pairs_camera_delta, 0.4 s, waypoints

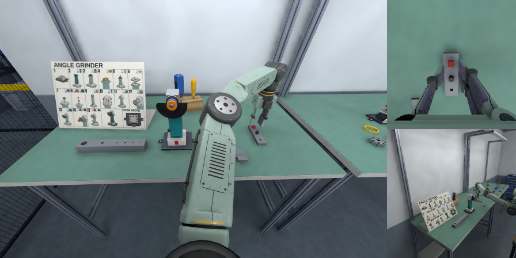R 321 -38 716, 0 78 63, 100 0 0, 32. Base. Head 9 39. Camera 482, 0 -78 -63

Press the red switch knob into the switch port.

position x=-1 y=+16 z=+19 rotation rx=+0.0 ry=+0.8 rz=+0.6 | base forward=+0 left=+0 turn_left=+0.0
